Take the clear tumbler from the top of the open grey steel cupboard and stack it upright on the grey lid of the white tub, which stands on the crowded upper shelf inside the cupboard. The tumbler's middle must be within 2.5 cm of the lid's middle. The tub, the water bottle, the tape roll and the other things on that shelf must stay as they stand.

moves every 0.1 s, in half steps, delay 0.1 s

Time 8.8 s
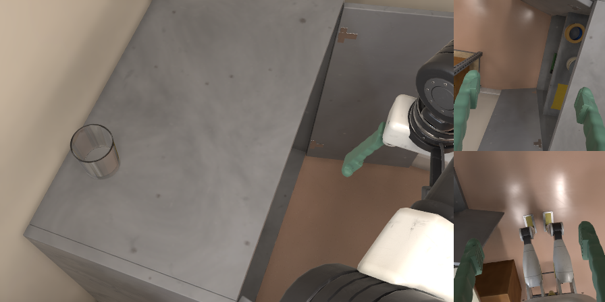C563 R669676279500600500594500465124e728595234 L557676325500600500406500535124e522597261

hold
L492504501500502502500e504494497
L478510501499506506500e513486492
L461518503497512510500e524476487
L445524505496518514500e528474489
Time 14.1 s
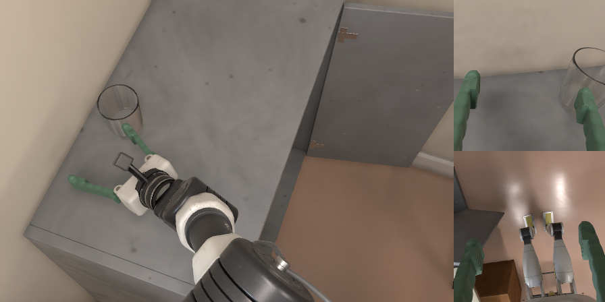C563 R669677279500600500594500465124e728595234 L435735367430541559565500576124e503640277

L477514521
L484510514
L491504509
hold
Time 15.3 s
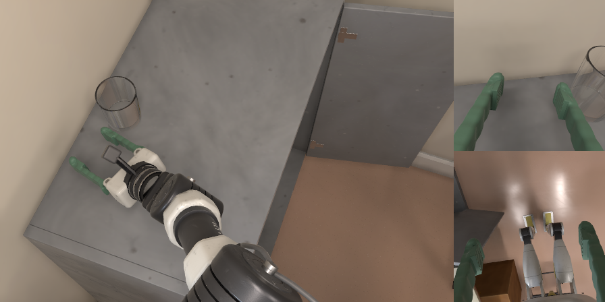C563 R669676279500600500594500465124e728595234 L432738371431541559565500576066e501646277

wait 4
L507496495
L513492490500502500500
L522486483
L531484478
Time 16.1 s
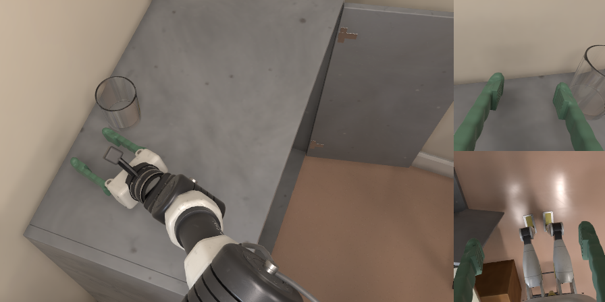C563 R669676279500600500594500465124e728595234 L433736369431541560566500575066e502642277

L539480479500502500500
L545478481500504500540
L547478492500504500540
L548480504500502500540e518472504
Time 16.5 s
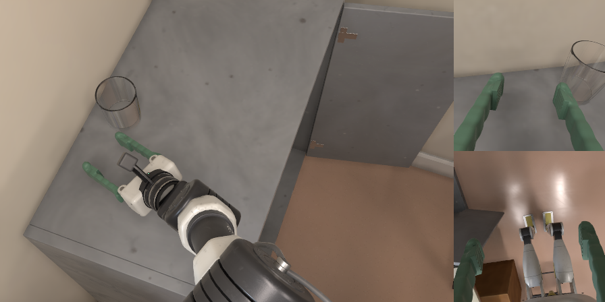C563 R669676279500600500594500465124e728595234 L442732365433541562567500574066e504633275

L546484518500502500540
L542488531498504500540
L533492544
L524496549500502500500
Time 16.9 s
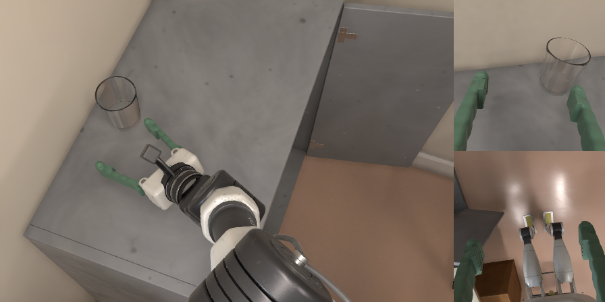C563 R669676279500600500594500465124e728595234 L452729370434541563569500572119e507632278

L516498546500502500500
L513498542
L510498535500502500500
L507498525
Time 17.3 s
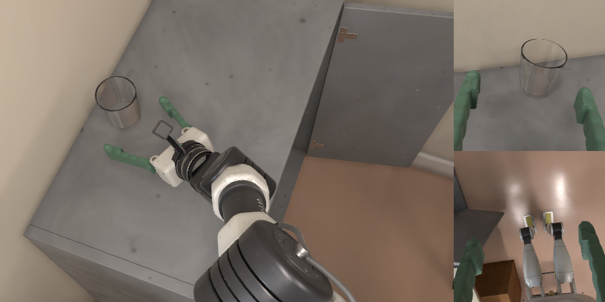C563 R669676279500600500594500465124e728595234 L455728380434541564570500572123e508636281

L504498513
hold
hold
L495502505
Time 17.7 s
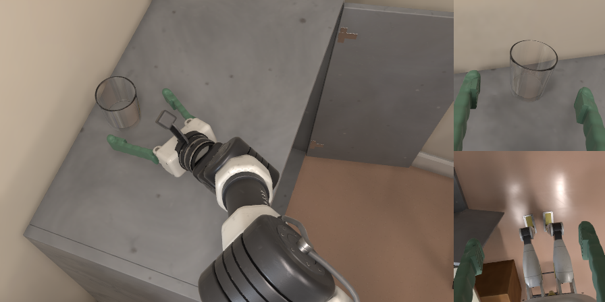C563 R669676279500600500594500465124e728595234 L456728382435541564570500571123e508637282

L488506513
L481514520
L477516525
L471518527
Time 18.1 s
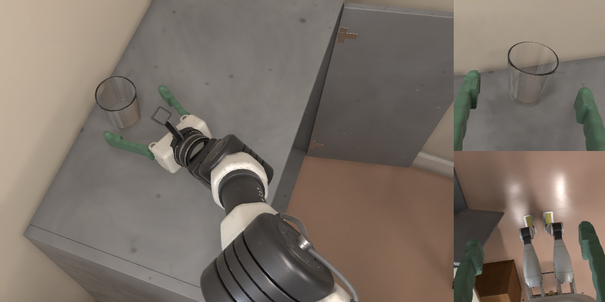C563 R669676279500600500594500465124e728595234 L452730386435541564570500572123e509641284

L470520531
L468520530
L470520533
L472518531
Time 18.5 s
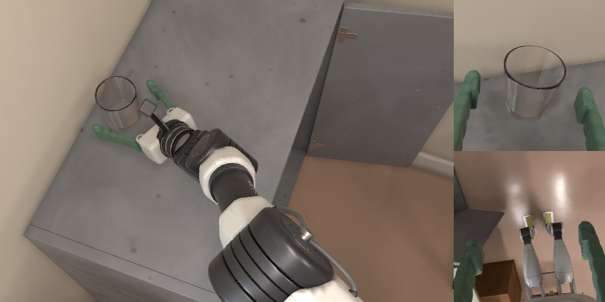C563 R669676279500600500594500465124e728595234 L445735393435541564570500572123e511649289

L474516527
L479512520
L486510514
hold
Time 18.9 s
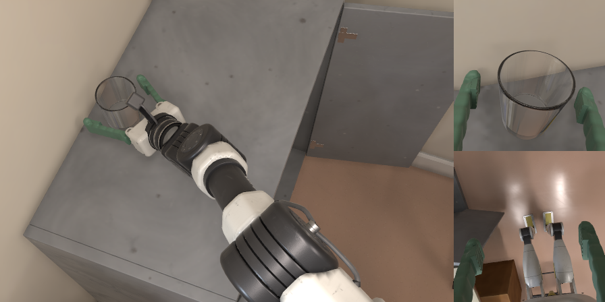C563 R669676279500600500594500465124e728595234 L440738397435541564570500571123e514656293

hold
hold
L500500500
L500500500500500500460
L500500500500500500460
